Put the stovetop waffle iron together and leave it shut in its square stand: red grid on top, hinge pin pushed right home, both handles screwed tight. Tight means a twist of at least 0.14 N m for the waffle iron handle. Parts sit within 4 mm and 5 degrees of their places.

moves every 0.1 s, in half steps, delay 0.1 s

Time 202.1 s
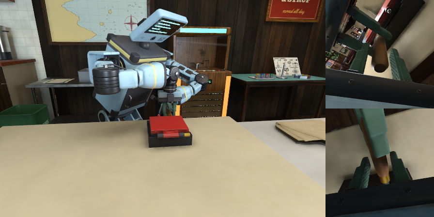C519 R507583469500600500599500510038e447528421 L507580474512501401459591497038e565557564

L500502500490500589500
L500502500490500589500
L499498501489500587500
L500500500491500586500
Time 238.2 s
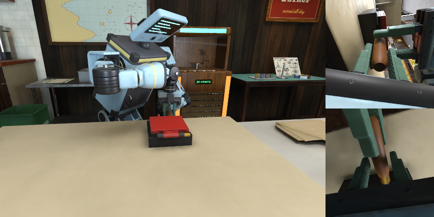C519 R507583469500600500599500510038e447528421 L507580474511500401466406496029e541597593

hold
L500500500500500500497
hold
L500500500500500500497
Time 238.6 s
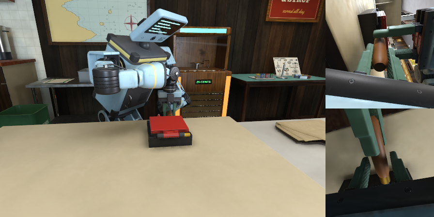C519 R507583469500600500599500510038e447528421 L507580474511500401466406496024e541597593

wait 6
L500500500500500494500
L500500500503500482500
L500500500503500473500
L500500500503500470500
L500500500505500469500
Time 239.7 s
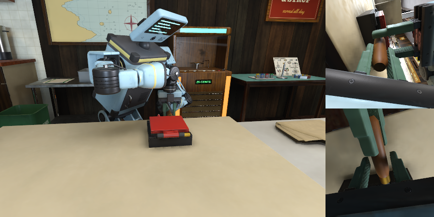C519 R507583469500600500599500510038e447528421 L507580474511500401455411495024e543596592

L500500500503500470500
L500500500503500470500
L500500500505500469500
L500500500503500470500
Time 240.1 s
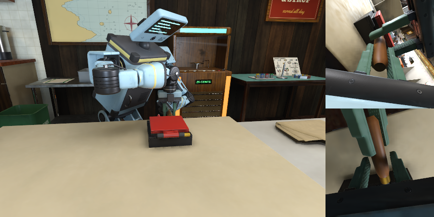C519 R507583469500600500599500510038e447528421 L507580474511500401436424492024e546593590

L500500500503500470500
L500500500503500470500
L500500500503500470500
L500500500503500470500
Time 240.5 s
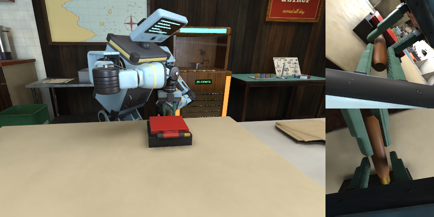C519 R507583469500600500599500510038e447528421 L507580474511500401421439491024e550590588

L500502500503500470500
L500500500503500470500
L500500500503500470500
L500502500503500470500
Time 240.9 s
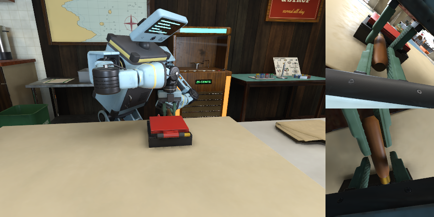C519 R507583469500600500599500510038e447528421 L507580474511500401410459490024e553587586

L500500500505500469500
L501500501504500475500
hold
hold
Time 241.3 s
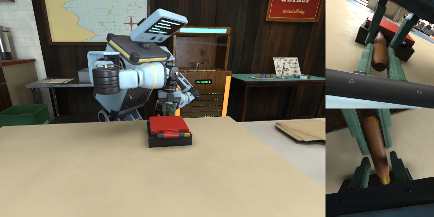C519 R507583469500600500599500510038e447528421 L507580474511500401402482489024e555584584

L500500500500500494500
L500500500503500470500
L500500500506500444500
L501500499507500430500
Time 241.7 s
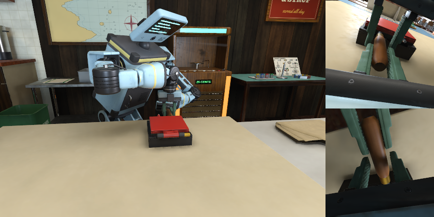C519 R507583469500600500599500510038e447528421 L507580474511500401401492489025e556582582

L501500499509500428500
L501500499509500428500
L500500500507500427500
L500500500507500427500
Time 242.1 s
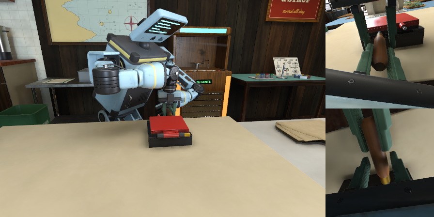C519 R507583469500600500599500510038e447528421 L507580474511500401411545490024e561574577

L500500500509500428500
L500500500509500428500
L500500500509500428500
L500500500509500428500
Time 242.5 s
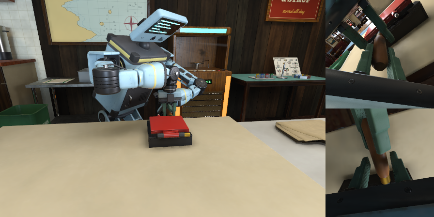C519 R507583469500600500599500510038e447528421 L507580475511500401443582494025e564565570

L501500499507500430500
L499500499506500444500
L499500499504500462500
L499500499503500470500
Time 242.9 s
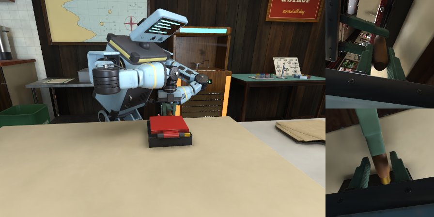C519 R507583469500600500599500510038e447528421 L507580475511500401496600500024e565556564

L501500499503500470500
L500500500502500472500
L500500500503500473500
L500500500503500473500
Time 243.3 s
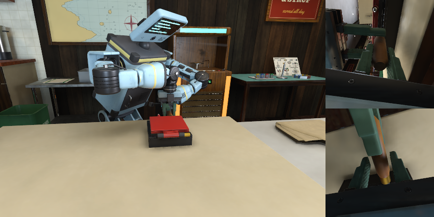C519 R507583469500600500599500510038e447528421 L507580475511500401518598502024e565552561

L500500500503500476500
L500500500502500485500
hold
hold
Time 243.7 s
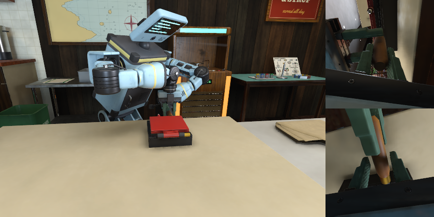C519 R507583469500600500599500510038e447528421 L507580475511500401534594504024e564543555

L500500500500500500514
hold
hold
hold
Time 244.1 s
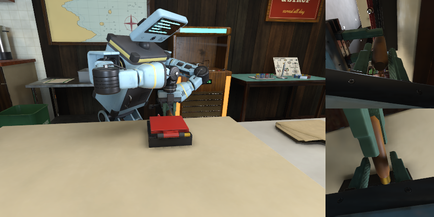C519 R507583469500600500599500510038e447528421 L507580475511500401535594504031e564543555

hold
hold
L500500500498500510500
L500500500494500545500
L500500500493500576500
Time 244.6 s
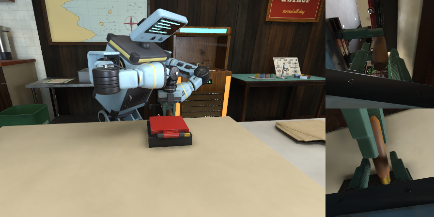C519 R507583469500600500599500510038e447528421 L507580475511500401527596503038e564543555

L500500500490500589500
L500498500489500590500
L500500500490500589500
L499500501490502589500
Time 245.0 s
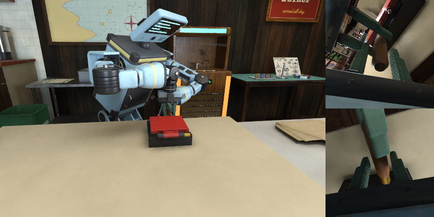C519 R507583469500600500599500510038e447528421 L507580474511500401469595496038e565557564

L499500501490500589500
L501500501491500586500
L500500500489500584500
L500500500491500583500
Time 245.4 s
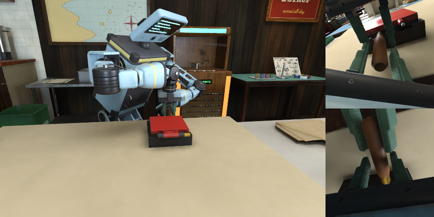C519 R507583469500600500599500510038e447528421 L507580475511500401412547490038e563570574

L500500500491500583500
L500500500489500582500
L500500500491500580500
L499500501492500582500
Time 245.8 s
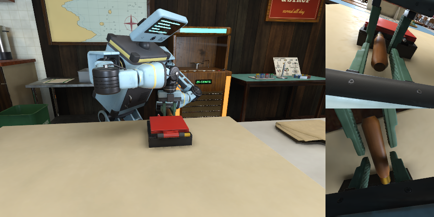C519 R507583469500600500599500510038e447528421 L507580474511500401402485489038e557581582

L499500501491500583500
L500500500491500583500
L500502500489500582500
L500500500491500580500
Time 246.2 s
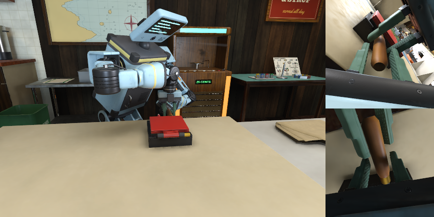C519 R507583469500600500599500510038e447528421 L507580475511500401425434492038e549591589

L500500500493500570500
L499500501496498541500
hold
hold
